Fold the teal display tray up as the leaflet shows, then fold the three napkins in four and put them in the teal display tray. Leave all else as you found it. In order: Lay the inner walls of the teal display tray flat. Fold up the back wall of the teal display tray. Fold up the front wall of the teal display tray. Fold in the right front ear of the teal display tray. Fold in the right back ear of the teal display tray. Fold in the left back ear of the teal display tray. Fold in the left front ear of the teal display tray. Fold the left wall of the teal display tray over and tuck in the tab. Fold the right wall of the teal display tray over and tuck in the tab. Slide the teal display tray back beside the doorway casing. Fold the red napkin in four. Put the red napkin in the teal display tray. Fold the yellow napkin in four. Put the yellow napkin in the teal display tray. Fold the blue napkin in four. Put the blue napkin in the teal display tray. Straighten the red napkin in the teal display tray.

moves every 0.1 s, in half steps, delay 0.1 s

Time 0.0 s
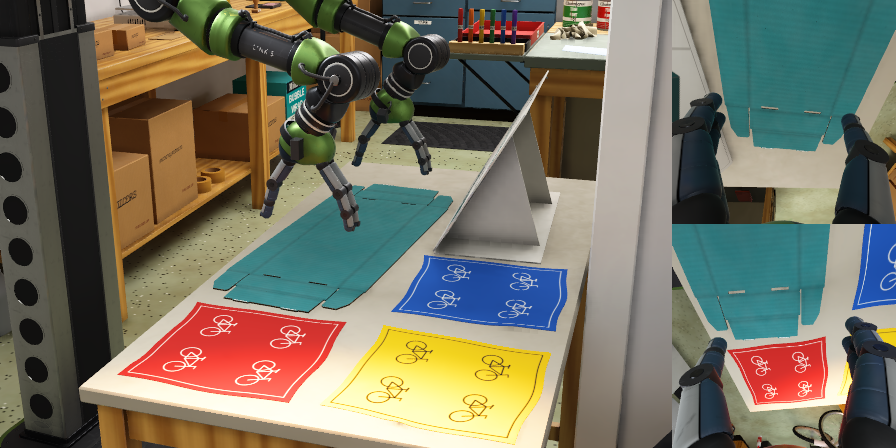C520 R486624604500600500592500462126t500425646i512574647m488574647e430538636 L525634712500600500408500538126t500575645i512426647m488426647e471541741

R497496503 L497496503
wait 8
R497498503t500501500i500499500m500499500 Lt500499500i500501500m500501500
R495504505500500498500t500509500i500491500m500491500 L494498501500494500500t500491500i500509500m500509500
R496512509497500495500t500512500i500488500m500488500 L491500498500488500500t500488500i500512500m500512500
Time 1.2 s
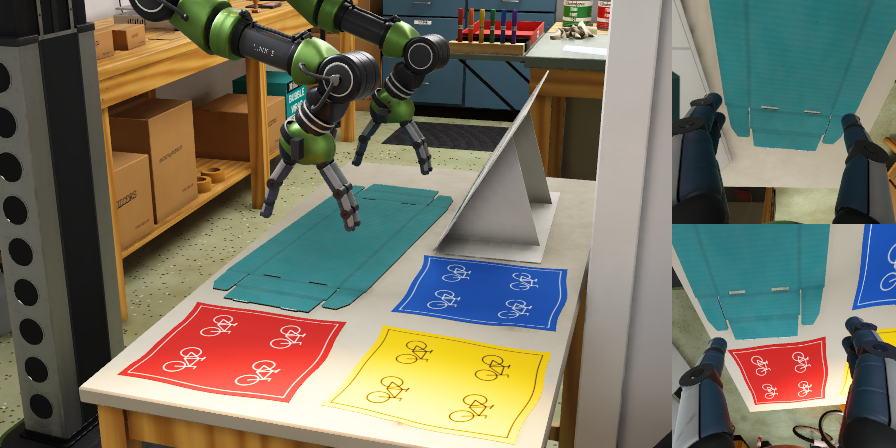C520 R486624604500600500592500462126t500426646i512573647m488573647e430538636 L525634712500600500408500538126t500574646i512427647m488427647e471540741

R496528517496500491500t500511500i500489500m500489500 L488502495500476500500t500489500i500511500m500511500
R495540522495500487500t500510499i500490499m500490499 L486502491500468500500t500496500i500501500m500501500
R496546526494500485500t500511500i500489500m500489500 L483502490500462500500t500486502i500510502m500510502
R493548531494500485500t500511500i500489500m500489500 L483502488500462500500t500498500i500501500m500501500
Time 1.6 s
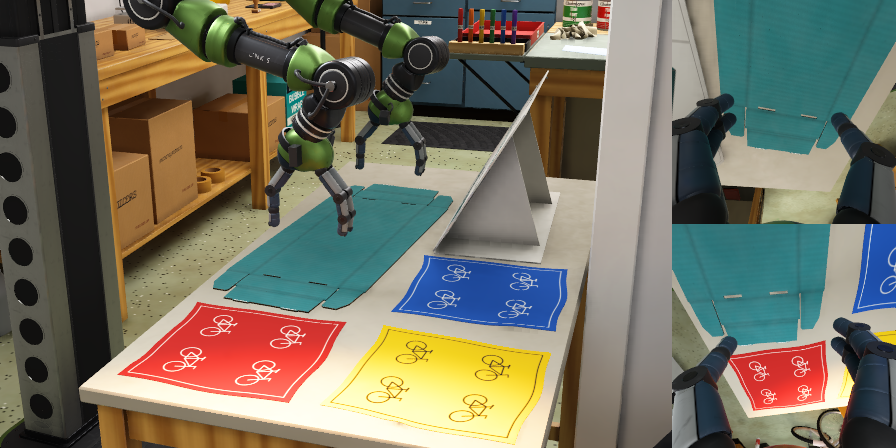C520 R486628606504600498592496462104t500439646i512560647m488560647e427542639 L524634711500600500404500527107t500563646i512438647m488438647e471541741

R490542535492500485500t500512500i500488500m500488500 L483504488498460499500t500486501i500512501m500512501
R486534543492502485500t500511497i500489496m500489496 L484504485498460499500t500503499i500499499m500499499
R483524547495502487500t500511493i500489492m500489492 L485506487498460500500t500494500i500504500m500504500
R478516553495502489500t500512486i500487485m500487485 L485504487500460500500t500506499i500497499m500497499
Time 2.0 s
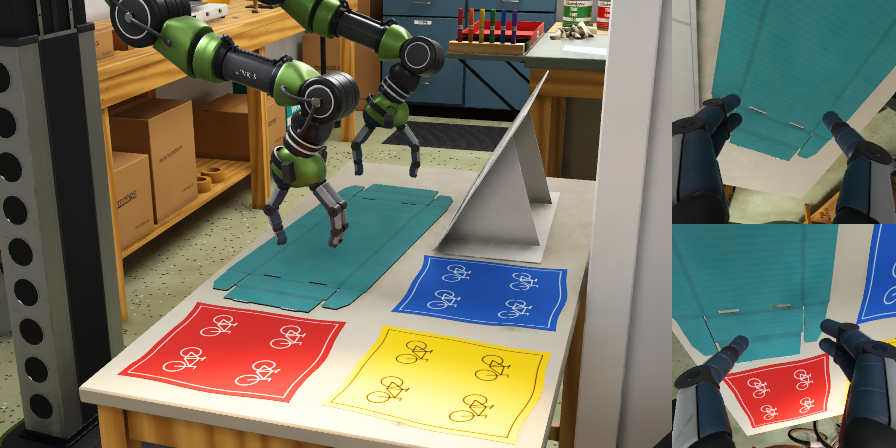C520 R485636612513599494591486462075t500453645i512545646m488545646e420551645 L521636708500600500400500504090t500553647i512445648m488445648e467545743

R476510555495502489500t500512486i500489487m500489487 L485506487500460500500
R475506558496502491500t500506499i500497500m500497500 L484506485500460500500i500497499m500497499
R475506558496502491500t500501497i500499497m500499497 L484504485498460500500
R474506556498502490500t500503498i500498498m500498498 L484504485498460500500
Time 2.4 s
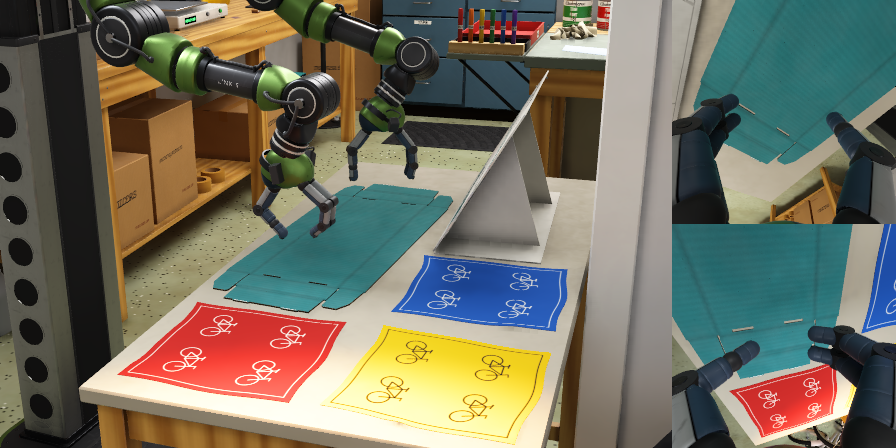C520 R481639622520598491590478461049t500467634i512533635m488533635e407561654 L519637705500600501403500477098t500558646i512443647m488443647e464549745

R474506554498500490500t500513492i500490494m500490494 L485504487500460500500
R473506550498500490500t500500497i500499498m500499498 L487504487500460500500
R473504550496500493500t500504497i500497498m500497498 L486504485500460498500
R473504552t500495501i500503500m500503500 L486506485498460499500
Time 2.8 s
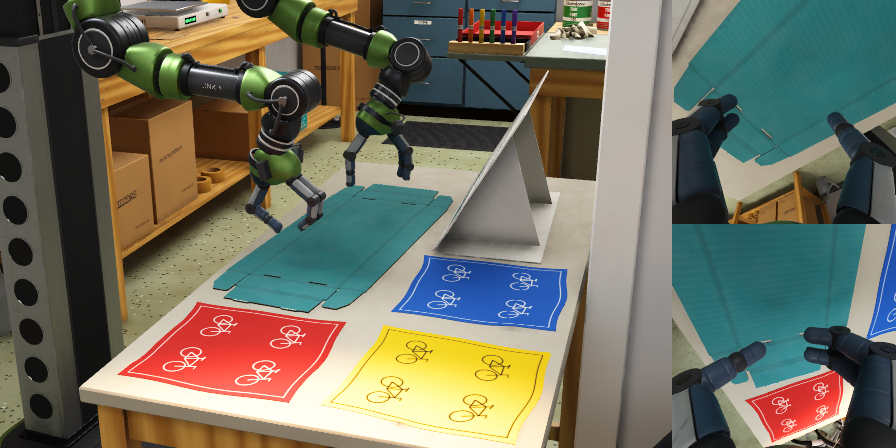C520 R477640631525596489588473461038t500472629i512527630m488527630e397566660 L517638702499600501411500455099t500559646i512442647m488442647e459552747

R471502552499500496500 L484506485498460499500
R471502552499500496500 L487506487500460500500
R471502550499500496500 L487506487500460500500
R471502550499500496500 L486504485500460500500
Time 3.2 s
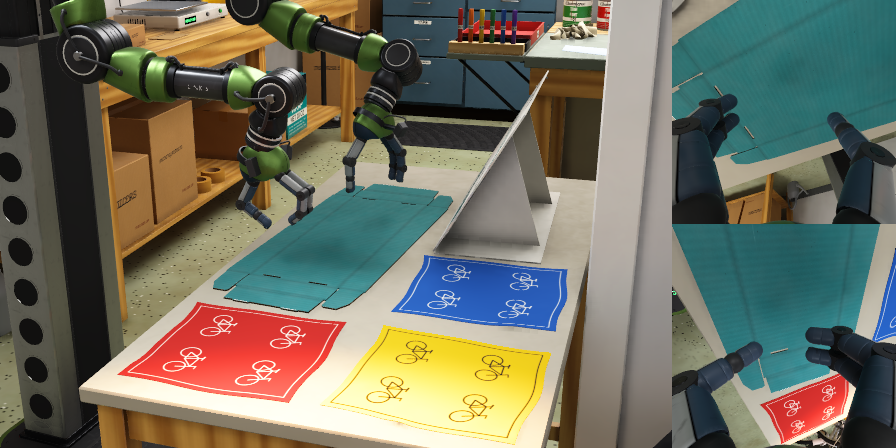C520 R472640640527595488587470461043t500469629i512529630m488529630e389568664 L515639700500600500424500434099t500559646i512442647m488442647e455556749

R471504550499500496500 L484506485500460498500
R469504553499500496500 L484504485500460498500
R471502552497500497500 L485506487500460498500
R471500550497500497500 L487506487498462500500
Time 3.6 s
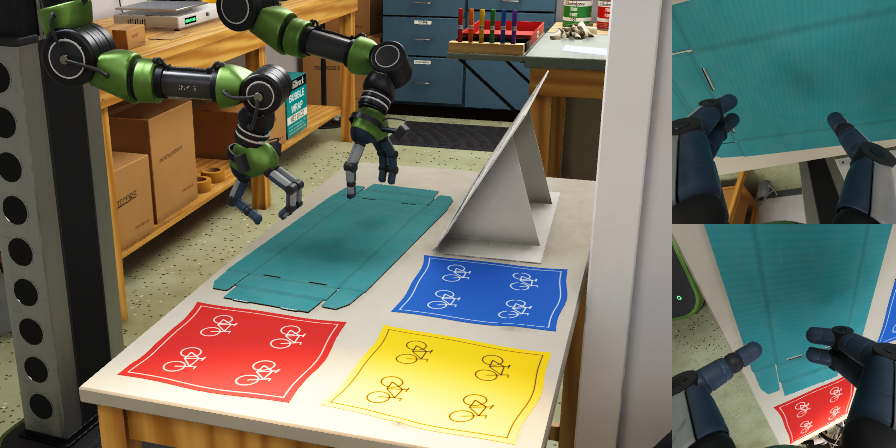C520 R468641647529595487587468462043t500469629i512529630m488529630e383570667 L513640697500600501440500420099t500559646i512442647m488442647e450559750

R477500541499500496500 L489506488498468500500
R482500529 L492504492498476500500
R492500516 L495502495
R496500507
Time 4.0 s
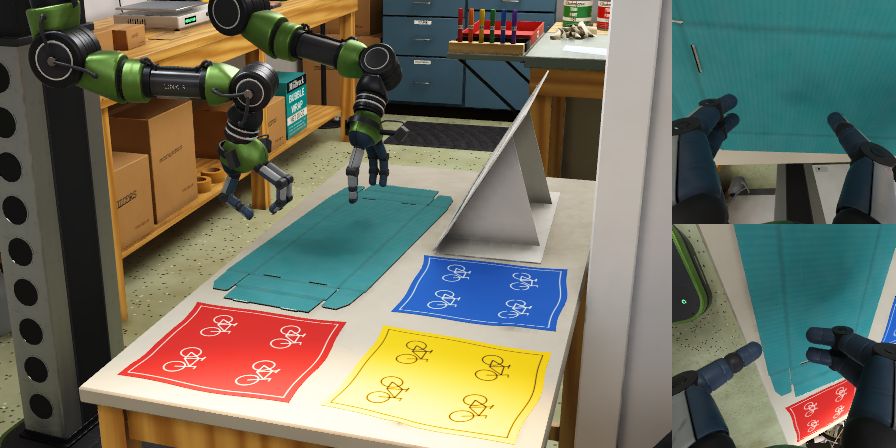C520 R464641654531594486586466462043t500469629i512529630m488529630e377571669 L511641695500600500457500410099t500559646i512442647m488442647e446561752

hold
L498498500
hold
hold
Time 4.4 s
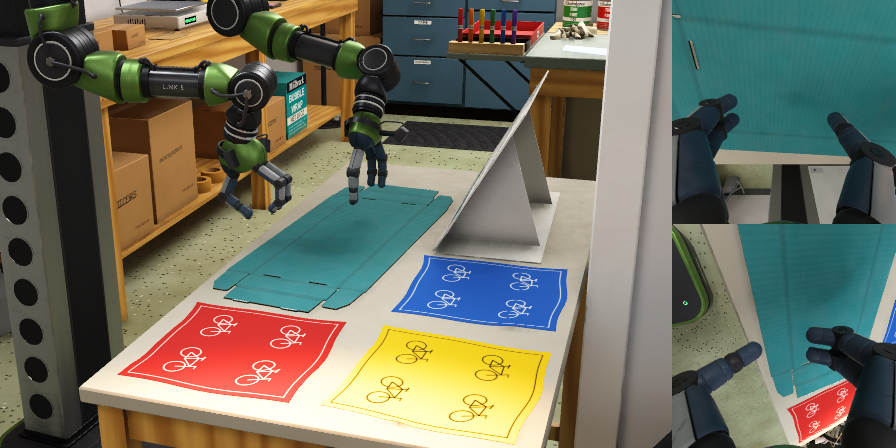C520 R463641655531594486586466462043t500469629i512529630m488529630e376571669 L511642695500600500459500409099t500559646i512442647m488442647e446561752

hold
L497498503
R497498503 L497496503
hold
hold
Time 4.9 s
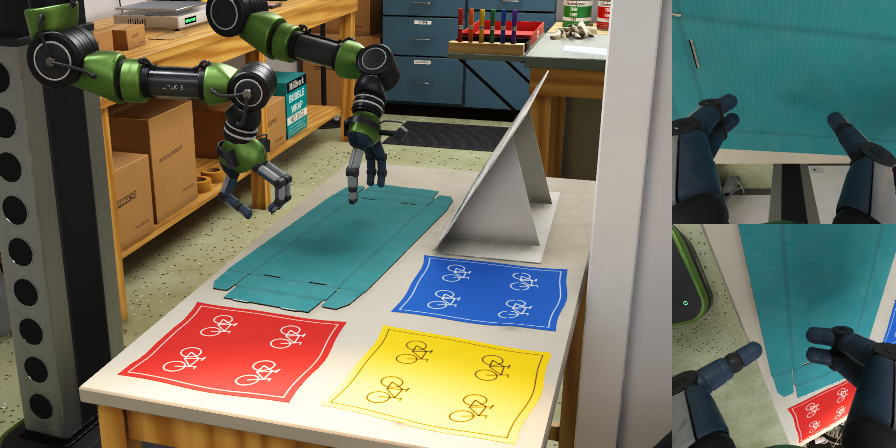C520 R463641655531594486586466462043t500469629i512529630m488529630e376571669 L510641695500600500459500409099t500559646i512442647m488442647e445561752

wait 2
L496500501
R494498501 L494500501 B502500500
R492498502 L491498504 B503500500
R489500505 L491498504 B505500500
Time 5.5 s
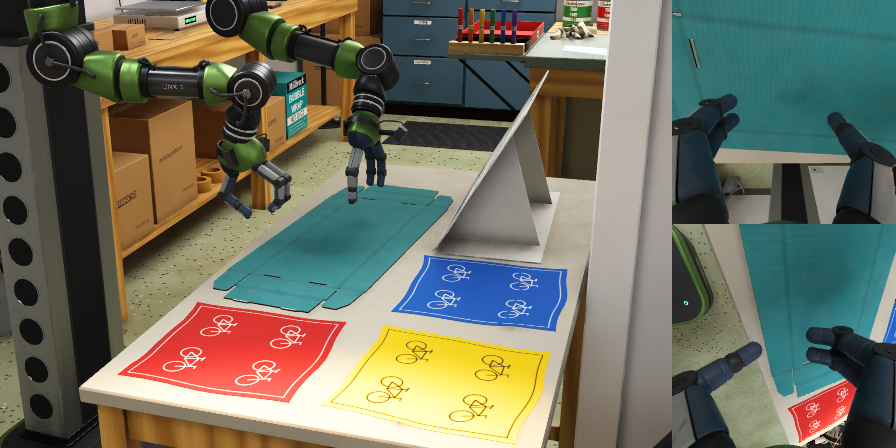C520 R463641655531594486586466462043t500469629i512529630m488529630e376571669 L510641695500600500459500409099t500559646i512442647m488442647e445562752

R487500505 L487500505 B506500500
R485500508 L485500506 B507500500
R483498508 L481498509 B508500500
R480498509 L480498509 B509500500
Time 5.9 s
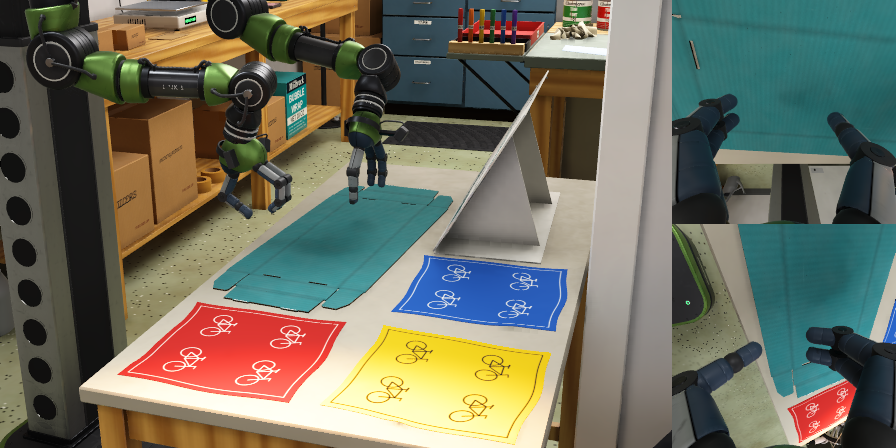C520 R464641655531594486586466462043t500469629i512529630m488529630e377571668 L511641695500600500459500409099t500559646i512442647m488442647e446563752

R476498510 L476498510 B510500500
R474500510 L474500510 B511500500
R472500511 L472498513 B512500499
R470500511 L470500513 B513500499
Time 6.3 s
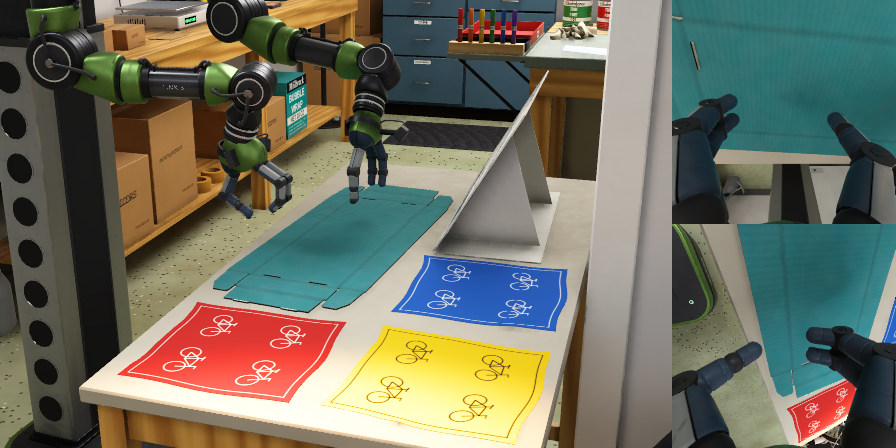C520 R464641655531594486586466462043t500469629i512529630m488529630e377571667 L511641695500600500459500409099t500559646i512442647m488442647e445564753

R468500514 L468498514 B514500500
R466498514 L466500514 B515500500
R465500517 L464500515 B515500500
R464498515 L464500515 B516500500
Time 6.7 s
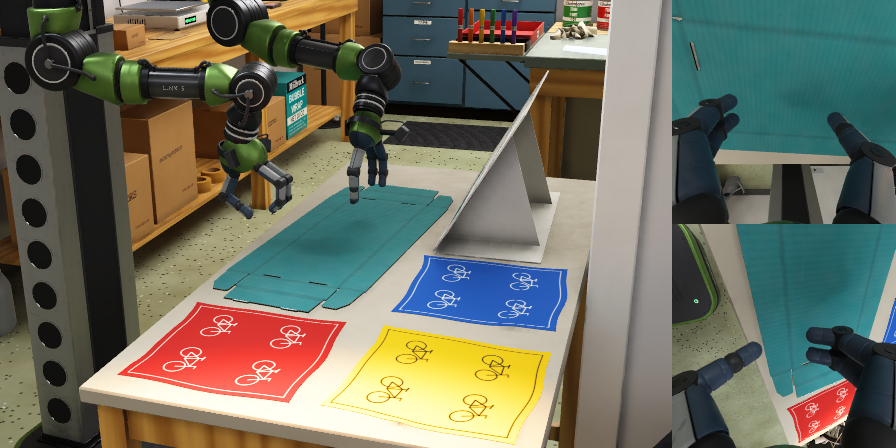C520 R464641655531594486586466462043t500469629i512529630m488529630e376571665 L511641694500600500459500409099t500559646i512442647m488442647e446567753

R463500517 L461498518 B516500500
R461498516 L461498518 B517500499
R461500518 L459500518 B517500499
R459498518 L461500516 B518500500
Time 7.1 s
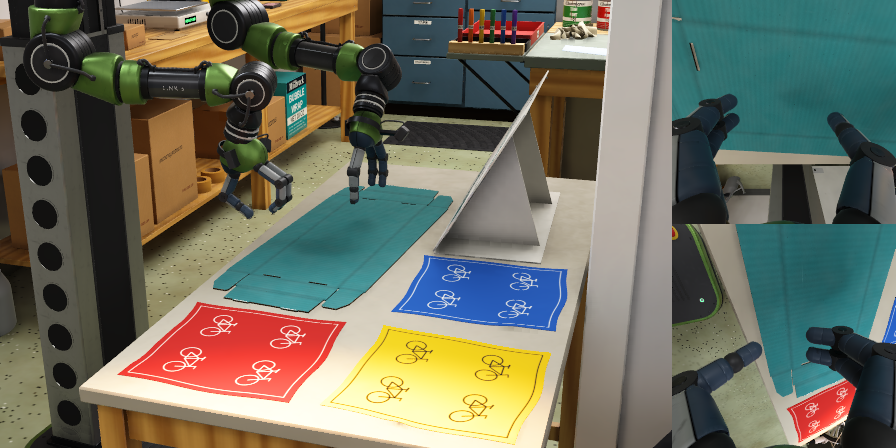C520 R464641655531594486586466461043t500469629i512529630m488529630e376571663 L511641694500600500459500409099t500559646i512442647m488442647e446569754

R461500518 L461500516 B518500500
R459500516 L461498518 B518500500
R461500516 L461498518 B517500500
R459500518 L459500518 B517500500
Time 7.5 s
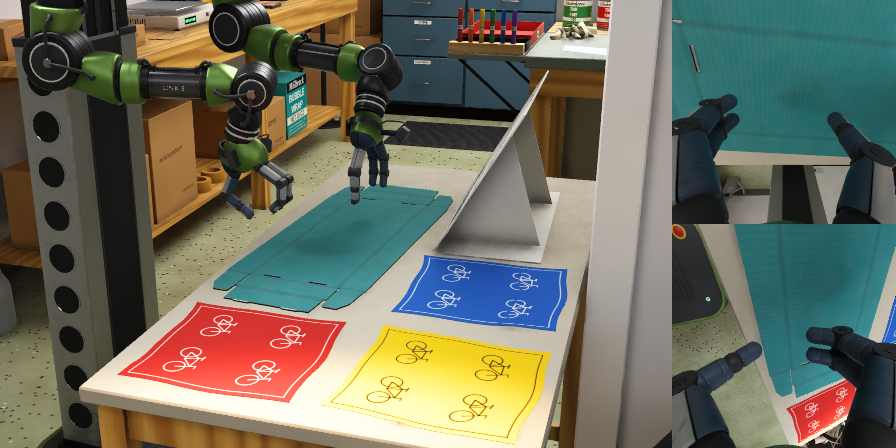C520 R464641655531594486586466461043t500469629i512529630m488529630e377570660 L512641694500600500459500409099t500559646i512442647m488442647e446570755

R461498518 L459500516 B517500499
R461498518 L461498516 B517500499
R463498515 L463498517 B517500500
R463500515 L463500517 B516500500
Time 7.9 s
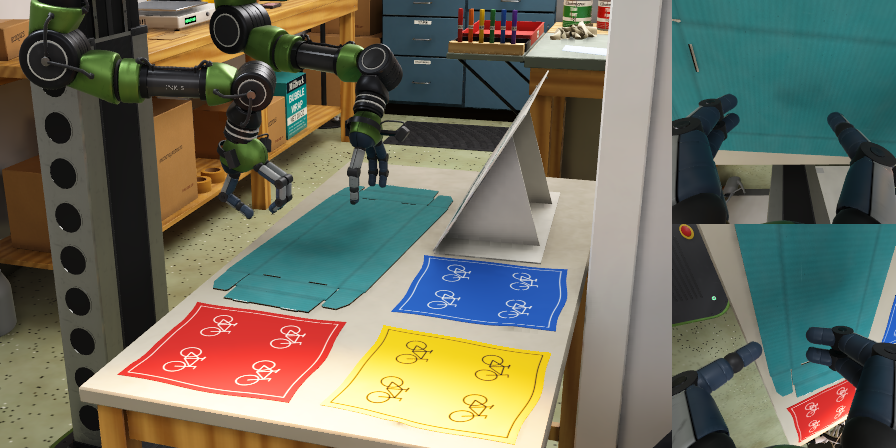C520 R464641655531594486586466461043t500469629i512529630m488529630e377569658 L511641694500600500459500409099t500559646i512442647m488442647e447571755

R465500515 L465500517 B515500500
R465500515 L465500515 B515500500
R466498514 L466498514 B514500500
R468498514 L468498514 B513500500
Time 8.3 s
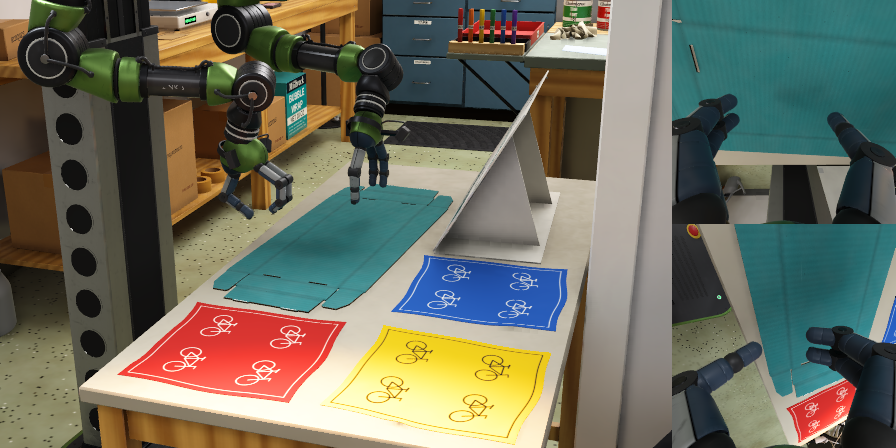C520 R464641655531594486586466461043t500469629i512529630m488529630e377567654 L511641694500600500459500409099t500559646i512442647m488442647e447571756

R472500513 L472498511 B512500500
R472500513 L472500511 B512500500
R476500512 L476500510 B510500499
R478500510 L478500510 B509500499
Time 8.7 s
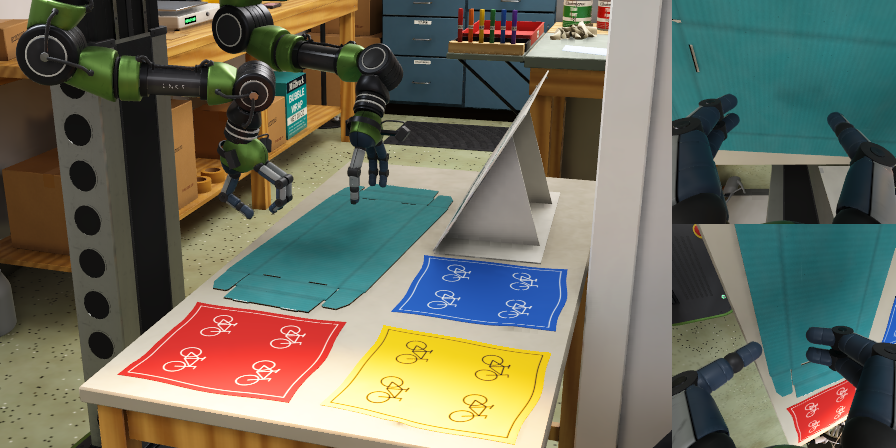C520 R464641655531594486586466461043t500469629i512529630m488529630e377566651 L511641694500600500459500409099t500559646i512442647m488442647e448571757

R480498509 L480498509 B508500500
R481498507 L482498509 B507500500
R485500506 L485500508 B506500500
R489500505 L489500507 B504500500
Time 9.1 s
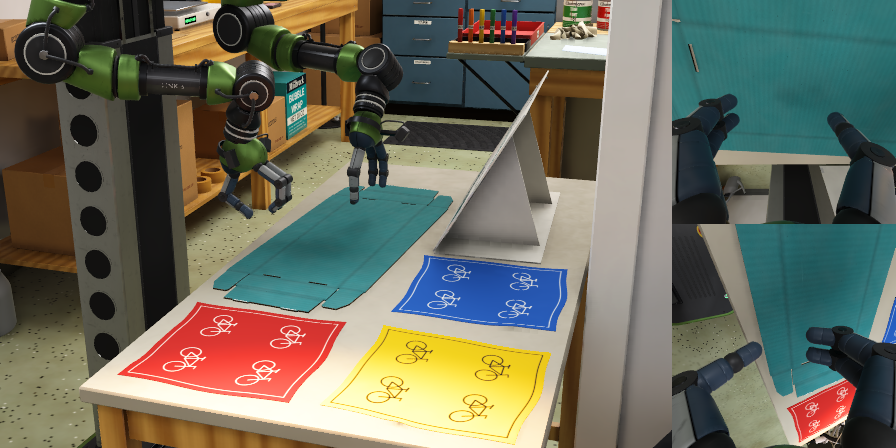C520 R464641655531594486586466461043t500469629i512529630m488529630e378564648 L511641694500600500458500409099t500559646i512442647m488442647e448571758

R493500504 L491498504 B503500500
R495498503
hold
hold
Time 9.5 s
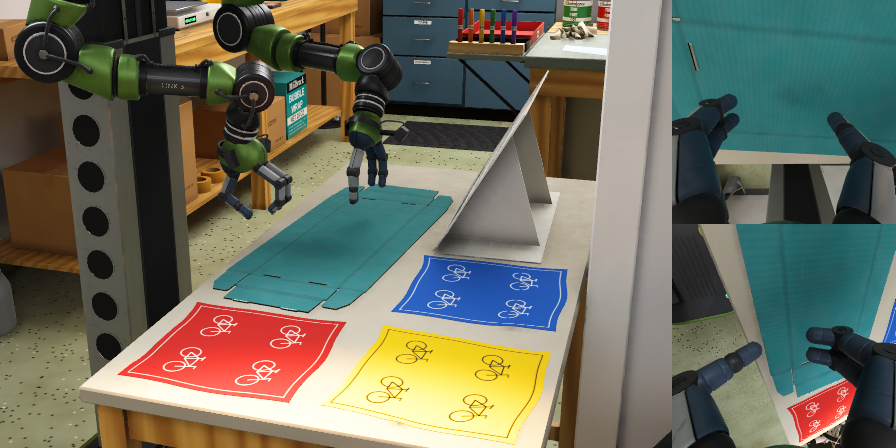C520 R463641655531594486586466461043t500469629i512529630m488529630e378564647 L511641694500600500458500409099t500559646i512442647m488442647e448571758

hold
hold
R500504500500500498500 L500506500
R500512500499500496500 L500512502
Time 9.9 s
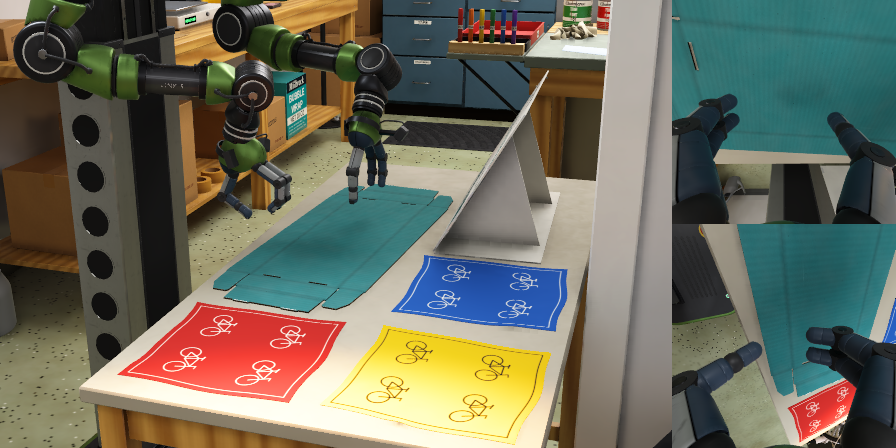C520 R463641655531594486586466461043t500469629i512529630m488529630e377564647 L511641694500600500458500409099t500559646i512442647m488442647e448571758

R500522502496500493500 L500524502
R499528502495498489500 L500532502500498500500
R499534502492498485500 L500538502
R499536502492498485500 L501540504
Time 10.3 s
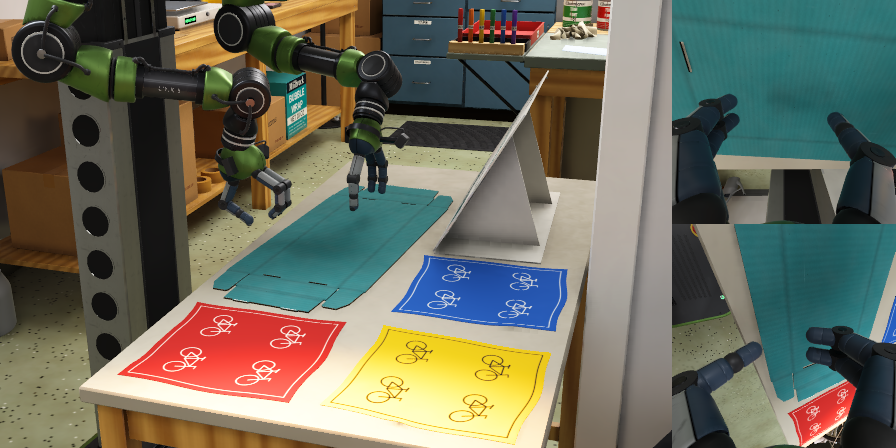C520 R464645655535592484584461462043t500469629i512529630m488529630e377564646 L511645694500600500459500409099t500559646i512442647m488442647e449571758

R500538502492498485500 L501540506
R503536503494498485500 L501540506501498498500
R500530502495500489500 L501532504
R500522502498500490500 L500524502
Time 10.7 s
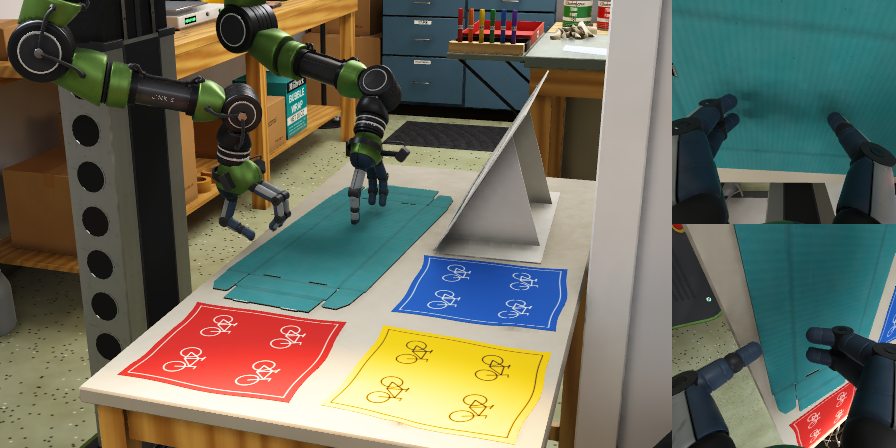C520 R464652655544588481580452465043t500469629i512529630m488529630e376563643 L511653695500600500460500408099t500559646i512442647m488442647e450571756

R500512500 L500512500500500500500
hold
Lt500501499
hold
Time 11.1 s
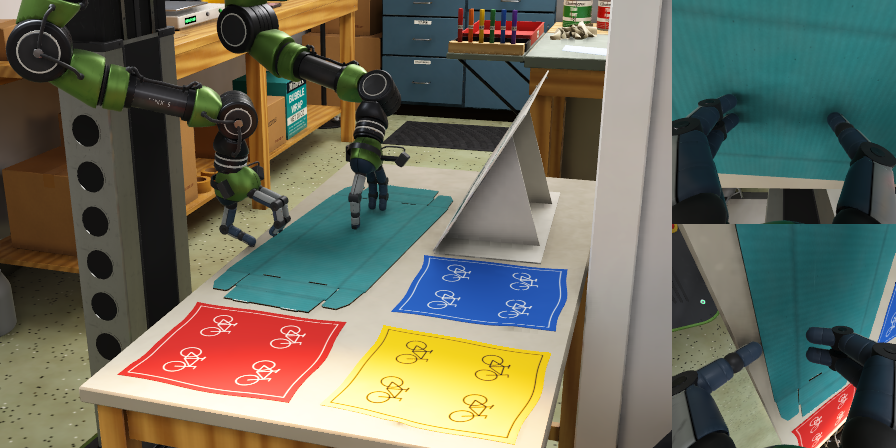C520 R464654655546586480579450465043t500469629i512529630m488529630e375563642 L511654695500600500460500408100t500558646i512441646m488441646e451571756

Li500501500m500501500
hold
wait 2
R502500500 Li500501501m500501501
hold
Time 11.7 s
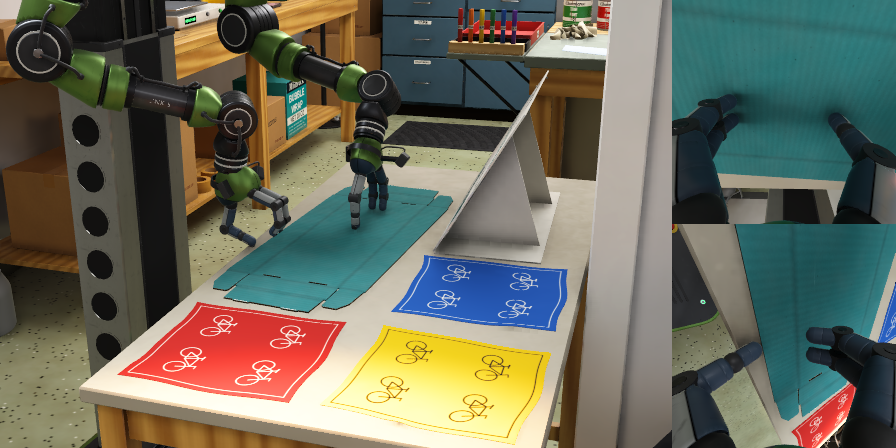C520 R464654655546587480579450465043t500469629i512529630m488529630e375563642 L512654695500600501460501408100t500559645i512442646m488442646e451571756

hold
Lt500501501
Li500502500m500502500
hold
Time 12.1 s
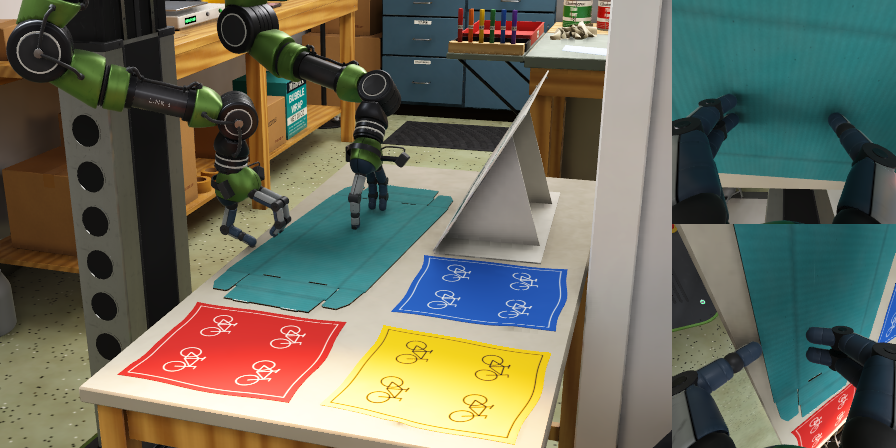C520 R465654655546587480579450465043t500469629i512529630m488529630e376563642 L512654695500600501460501408100t500559646i512442647m488442647e451571756

R500500502 L500506500
R500504500 L498508500
R500506500 L498510500
R500506500
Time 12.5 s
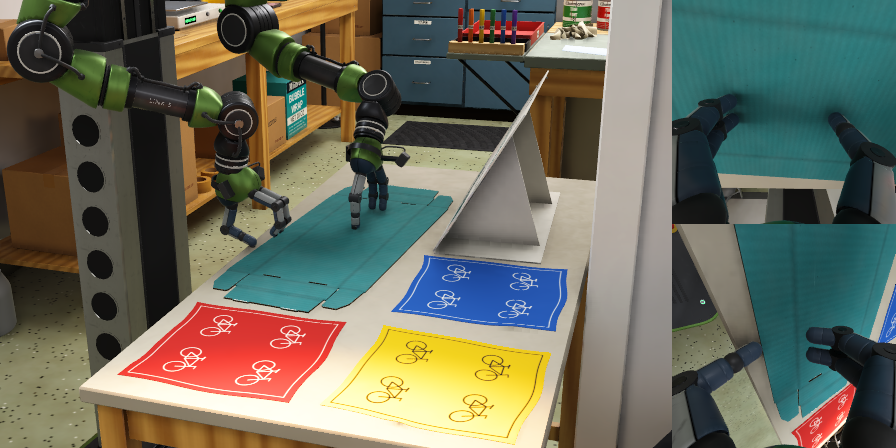C520 R465654655546587480579450465043t500469629i512529630m488529630e376563642 L512654695500600500460500408100t500559646i512442646m488442646e451571756

R504504499 Li500502501
R505502497 Lm500502501
R507502496 Lt500500499
R507500496
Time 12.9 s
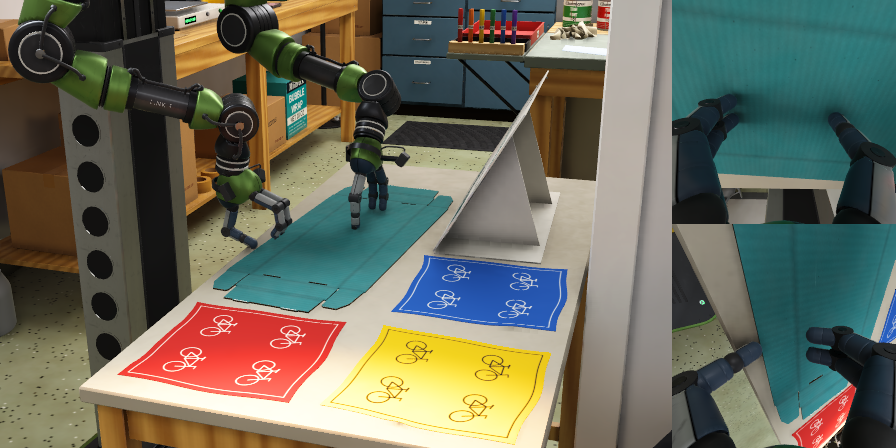C520 R465655655546586480579450465043t500469629i512529630m488529630e376563643 L512654695500600500460501408100t500559646i512442647m488442646e451571756

R507500496
R507500496
R508500498
R508500498 Li500503501m500503501
